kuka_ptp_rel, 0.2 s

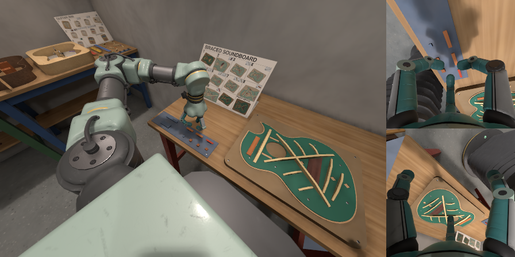R joints 122 66 -99 132 -107 119 95, 332 -299 220, 0 0 -100, -35 94 0, 142, tips 0 -82 147, 71 41 147, -71 41 147. L joints 87 70 -88 129 -126 109 41, 366 329 80, 0 -1 -100, 95 31 -1, 28, tips 0 22 132, 19 -11 133, -19 -11 133. Torso joints 360. Base. Head 45 50. Camera 79 55 530, 45 46 -77, 71 -71 0

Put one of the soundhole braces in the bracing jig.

R: PTP_REL {A1 -0.03, A2 -0.01, A3 -0.04, A4 -0.08, A5 -0.03, A6 -0.02, A7 -0.07}
L: PTP_REL {A1 -2.47, A2 1.78, A3 -1.09, A4 -1.20, A5 -0.95, A6 -3.92, A7 -4.86}
